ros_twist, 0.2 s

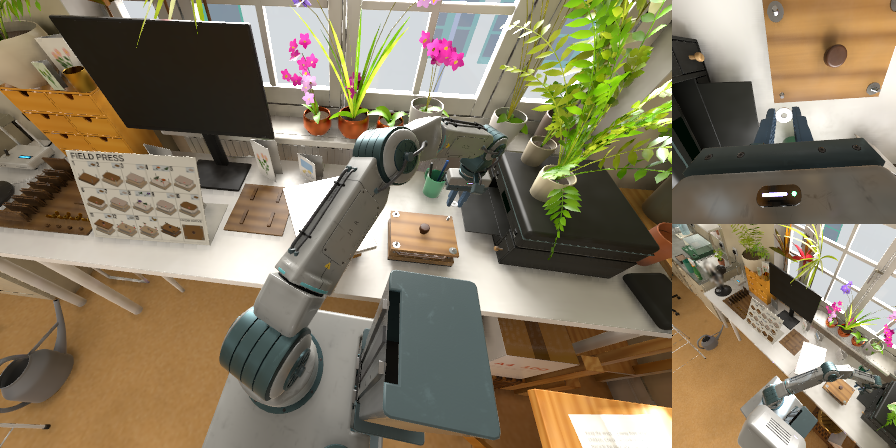R -343 -541 151, 0 0 -100, 100 6 0, 23. Base. Head -80 53. Camera -64 76 773, 10 -60 -80, -99 -17 0

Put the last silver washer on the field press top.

twist: {linear: {x: -0.012, y: 0.012, z: -0.093}, angular: {x: 0.00, y: 0.00, z: -0.04}}
gripper: {position: 0.000}
cmd_vel: {linear: {x: 0.001, y: 0.000}, angular: {z: 0.00}}
head: {pan: 0.00, tilt: 0.00}
